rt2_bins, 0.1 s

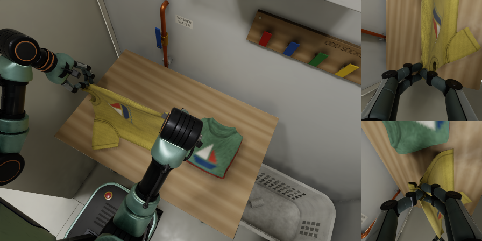R 470 -152 988, 35 28 -90, -93 18 -31, 0, tips 0 -6 142, 12 7 144, -12 7 144. L 459 178 987, 33 -18 -93, -94 -4 -33, 0, tips 0 5 142, 12 -7 144, -12 -7 144. Base. Camera 242 -287 1608, 36 18 -91, 48 -88 2

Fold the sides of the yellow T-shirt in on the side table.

0 131 128 124 126 131 127 254 128 128 128 128 128 128 128 128 128 131 128 124 129 131 128 255 128 128 128 128 128 128 128 128 128 128 128 128
